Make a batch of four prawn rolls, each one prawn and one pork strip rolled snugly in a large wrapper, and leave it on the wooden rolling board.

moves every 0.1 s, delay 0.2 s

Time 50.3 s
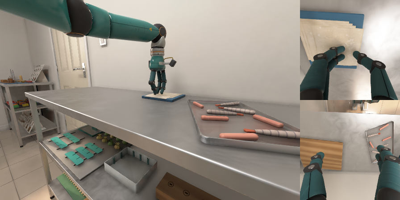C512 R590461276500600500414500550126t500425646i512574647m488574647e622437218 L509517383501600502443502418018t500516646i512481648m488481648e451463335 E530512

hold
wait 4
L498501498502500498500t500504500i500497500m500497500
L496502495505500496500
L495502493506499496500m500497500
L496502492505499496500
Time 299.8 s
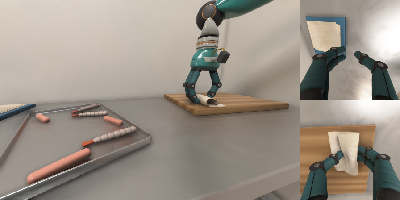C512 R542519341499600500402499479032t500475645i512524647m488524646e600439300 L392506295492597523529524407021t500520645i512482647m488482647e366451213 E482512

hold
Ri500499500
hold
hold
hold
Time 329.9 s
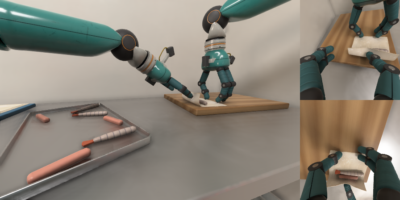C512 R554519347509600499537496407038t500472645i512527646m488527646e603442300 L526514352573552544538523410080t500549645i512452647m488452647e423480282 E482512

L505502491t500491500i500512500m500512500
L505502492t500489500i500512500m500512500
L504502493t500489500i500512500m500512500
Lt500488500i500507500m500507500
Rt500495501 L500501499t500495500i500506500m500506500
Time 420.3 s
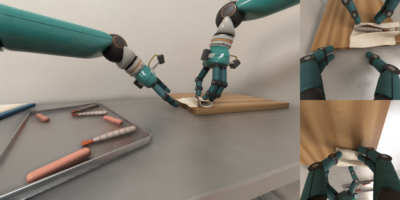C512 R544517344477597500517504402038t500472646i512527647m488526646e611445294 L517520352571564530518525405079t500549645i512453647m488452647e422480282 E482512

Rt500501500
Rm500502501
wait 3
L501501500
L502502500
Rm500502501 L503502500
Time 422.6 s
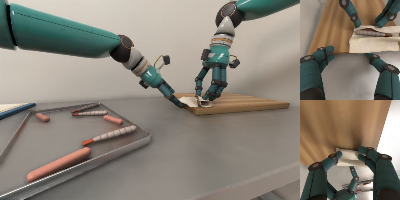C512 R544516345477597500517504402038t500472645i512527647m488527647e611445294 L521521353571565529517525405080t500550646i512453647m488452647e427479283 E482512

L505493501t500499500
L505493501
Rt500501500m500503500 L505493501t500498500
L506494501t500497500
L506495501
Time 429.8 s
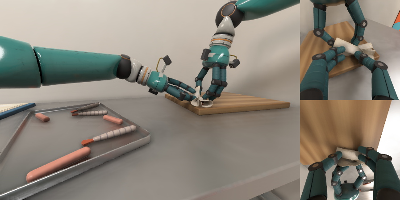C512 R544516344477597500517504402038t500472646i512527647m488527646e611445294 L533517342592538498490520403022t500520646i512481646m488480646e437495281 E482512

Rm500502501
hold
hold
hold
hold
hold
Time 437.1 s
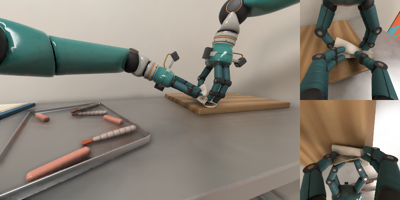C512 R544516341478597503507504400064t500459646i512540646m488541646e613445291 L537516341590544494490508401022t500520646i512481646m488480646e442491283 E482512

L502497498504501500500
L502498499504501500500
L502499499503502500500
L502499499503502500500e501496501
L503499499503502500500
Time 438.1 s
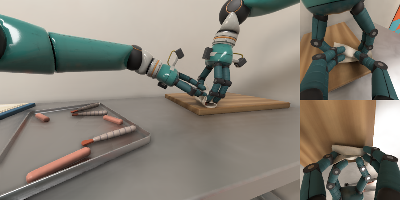C512 R544516341478597503507504400064t500459646i512540646m488541646e613445291 L540514340589544495484520403022t500520646i512481646m488480646e443489283 E482512

hold
hold
L501501500
hold
hold
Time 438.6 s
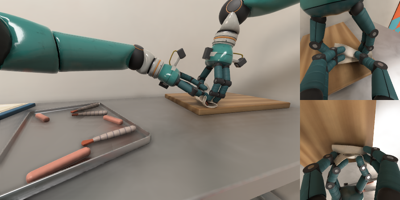C512 R544516341478597503507504400064t500459646i512540646m488541646e613445291 L540514340589545494483522404022t500519646i512481646m488480646e444489283 E482512

Rm500498500 L500500500
hold
R501499500499500500500
R501498500
R502497500499500500500
R503496500498500500500
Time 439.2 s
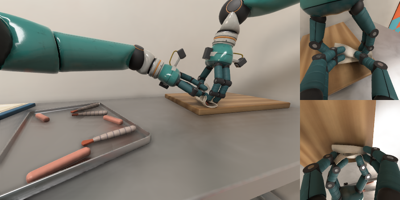C512 R545516341478597502507504400063t500459646i512540646m488540646e613445291 L541514340589545494483522404022t500519645i512481646m488480646e444489283 E482512

R505496499
R506497499499500499500m500500501
R507497499499500498500m500501500
R509497498
R509498498500500498500
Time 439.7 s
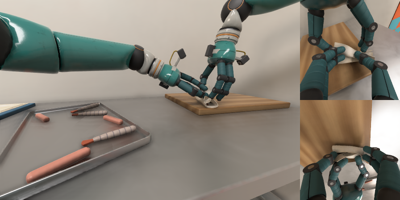C512 R547514340479598500507501400063t500459646i512540646m488539647e614445290 L541514340589545494483522404022t500519646i512481646m488480646e444489283 E482512

R507499498
R503499499
hold
hold
hold
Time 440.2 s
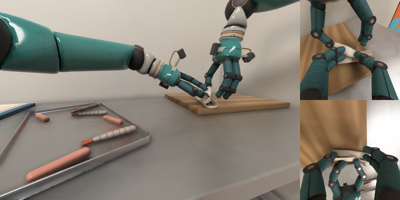C512 R550513340481598499507501400063t500459646i512540646m488540647e615445289 L541514340589545494483522404022t500519646i512481646m488480646e444489283 E482512

R501500499500499500500t500508500i500492500m500492500
R503501499500498499500t500512500i500488500m500488500
R505501498501496498500t500512500i500488500m500488500
R506502498501495498500t500511500i500489500m500488500
R505503498501495498500t500507498i500495499m500495499
R505504499501495498500t500503500i500497500m500497500
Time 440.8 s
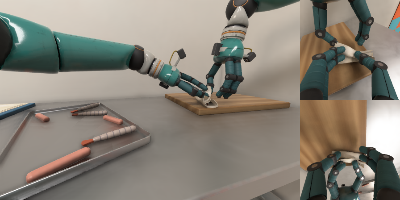C512 R552513339483599499512502401039t500472646i512528647m488528647e616446288 L541514340589545494483522404022t500519646i512481646m488480646e444489283 E482512

R504505499t500506498i500496499m500496499
R503507499500499499500t500514496i500490497m500489497
R502507500t500502500i500498500m500498500
R500505500500500499500t500506499i500494499m500494499
R500503500t500492503i500504502m500504502
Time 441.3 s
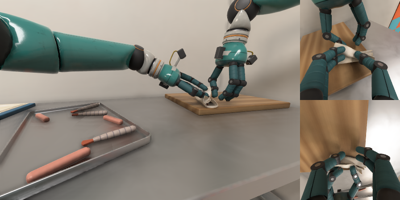C512 R554516338485599499517502401020t500483643i512520645m488520645e617446288 L541514340589545494483522404022t500519646i512481646m488480646e444489283 E482512

hold
R500500500
hold
hold
R499499501499499500500
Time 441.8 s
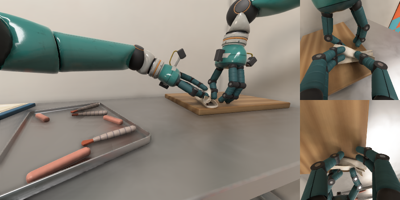C512 R554517338486599499517502401029t500476646i512523646m488522647e616446288 L541514340589545494483522404022t500519646i512481646m488480646e444489283 E482512

R499499501499498500500
R498499501
R498498501e497496502
R497497501
R497498500
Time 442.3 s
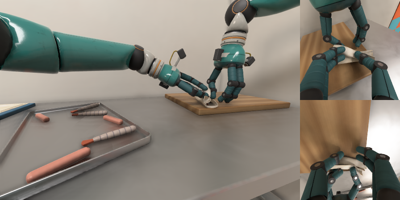C512 R554517339486599498518501402029t500476646i512523647m488522647e615445289 L541514340589545494483522404022t500519646i512481646m488480646e444489283 E482512

R497499500
R497498501
R497498501
R496499500
R496499500
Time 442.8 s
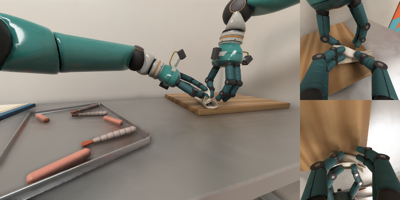C512 R552516339486599498519501402029t500476646i512523647m488522647e614445290 L541515340589545494483522404022t500519646i512481646m488480646e444489283 E482512

R497500500
R498500500
R497500500
R497500500
R497501501
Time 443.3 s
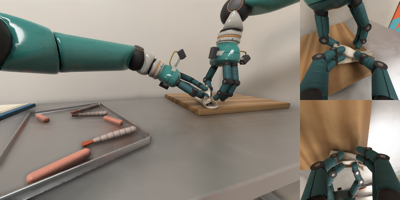C512 R550516339486599498518501402029t500476646i512523647m488522647e613445291 L541515340589545494483522404022t500519646i512481646m488480646e444489283 E482512

R497502501
R498502500
R498502500
R497501501
hold
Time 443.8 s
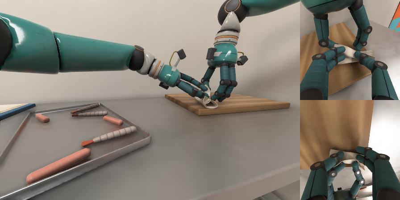C512 R549516339486599498518501402029t500476646i512523647m488522647e613445292 L541515340589545494483522404022t500519646i512481646m488480646e444489283 E482512

R498501500
hold
Rt500499500
hold
R500501500
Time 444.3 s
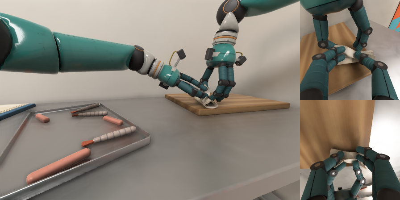C512 R548516340486599499518501402029t500477645i512523647m488522647e612445293 L541515340589545494483522404022t500519646i512481646m488481646e444489283 E482512

R500501499500501500500t500494500i500504500m500505500
R499501496501505500500t500486500i500511500m500512500
R499502492502509500500t500484500m500511500
R499502493502509500500t500485500
R499502495502507500500t500489500
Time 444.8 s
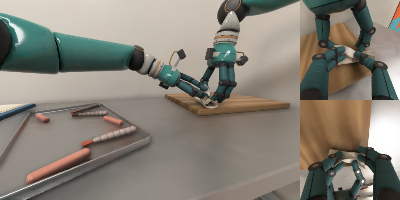C512 R548517338486599501513502401042t500470645i512529647m488529647e613445292 L541515340589545494483522404022t500519646i512481646m488481646e444489283 E482512

hold
Rt500497500i500499500m500499500
Rt500508500i500495499m500495499
Rt500516498i500489498m500489498
Rt500522496i500485497m500485497
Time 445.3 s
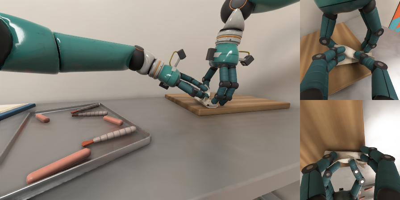C512 R547517336486599504505505400058t500458645i512533647m488533647e614445290 L541515340589545494483522404022t500519646i512481646m488480646e444489283 E482512

Rt500517497
Ri500492499 Lt500499500
Rt500504500m500496500
R499499499t500501501i500499501m500499501 L499501501i500497501
R498499499500501500500t500499502i500501502m500500502 L498501502499499500500m500501500
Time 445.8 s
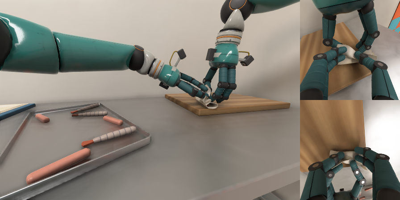C512 R547517337486599504505505400022t500478642i512517644m488518644e614445290 L541515339589545494483522404019t500519646i512485645m488481646e444489283 E482512

R498499500t500499502 L497501502498499500500
R498499501500501500500t500499501i500501501m500501501 L496501501
R497500501 L496501500
R497500501499502500500 L497500500
R498500501t500499501 L497500500
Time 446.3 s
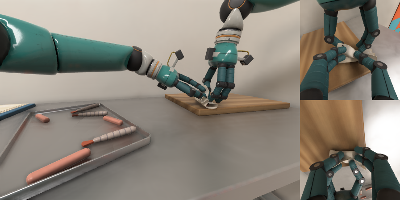C512 R546517337486599504503505400025t500477644i512519646m488519646e614445291 L539515340589545494484520403019t500519646i512483646m488482646e443490283 E482512

R498501500499501500500i500500501 L497500501500499500500
R498501500500501500500 L497501501
R497501500500502500500 L497501500
R497501500499502500500m500500501 L497501500
R497501500 L497501501
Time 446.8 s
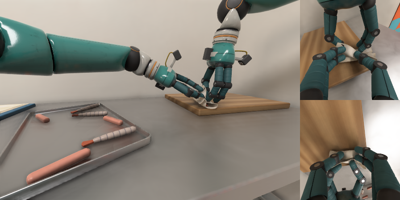C512 R545517337486599504499504400025t500476645i512519647m488519646e613445292 L537515340589545495484520403020t500519646i512482646m488482646e441490283 E482512

R498501500499501500500 L497502500
R498502500 L497502500501499500500
R497502500500501500500 L497502500
R497501500499502500500 L497503500
R498501500499502500500 L497504501
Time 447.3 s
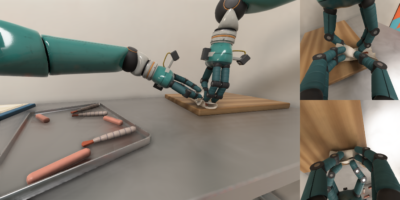C512 R544517337486599503497503400025t500476645i512519647m488519647e612445293 L536516340590544496485521403020t500519646i512482646m488482646e439491282 E482512

R498501501 L496504501
R498501501500501500500 L497503500501500500500
R497501501m500499500 L498502501
R497501500499501500500i500499500 L499502501501499500500
hold
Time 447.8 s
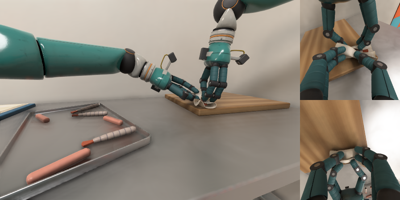C512 R543517337487599503494503400025t500476645i512519647m488519647e611444293 L534517340589545497485522404020t500518646i512482646m488482646e437492282 E482512

hold
hold
hold
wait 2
R500500501 L500501500
R500499501
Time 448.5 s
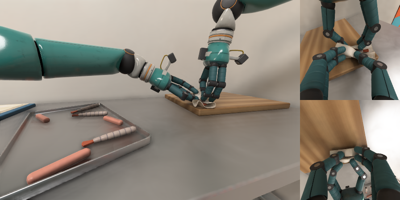C512 R543516337487599503493502400024t500476645i512518647m488518647e611444294 L534517341590544498486523404019t500518645i512482646m488482646e437492282 E482512

R500497501
R501495500t500501500
R502495500
R504495499t500499500i500506500m500506500
R507495499t500490500i500514500m500514500
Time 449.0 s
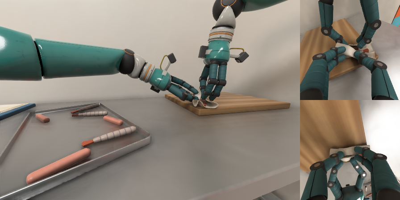C512 R543515337486599503494502400024t500476645i512518647m488518647e611444293 L534517340589545498486523404019t500518645i512482646m488482646e437492282 E482512

R510496498t500488500i500515500m500515500
R510496499
R508496500i500506500
R504498500
hold
